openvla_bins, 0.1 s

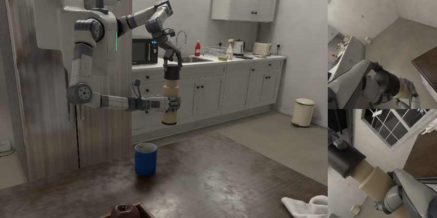R 42 -53 1370, 58 -18 80, 82 17 -55, 54, tips 16 13 124, 21 83 125, 4 81 125, -12 83 121, -28 87 108. L 39 -195 1307, -4 95 32, -77 18 -61, 64, tips 16 -8 125, 24 -87 125, 6 -87 125, -10 -43 56, -22 -42 51. Camera 539, 4 -95 -32

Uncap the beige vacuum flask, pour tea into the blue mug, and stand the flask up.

128 128 128 128 128 128 104 128 128 128 128 128 128 128 128 128 128 128 128 128 128 128 128 126 127 128 128 128 133 128 128 128 128 128 128 128 128 128 128 128 128 128 128 128
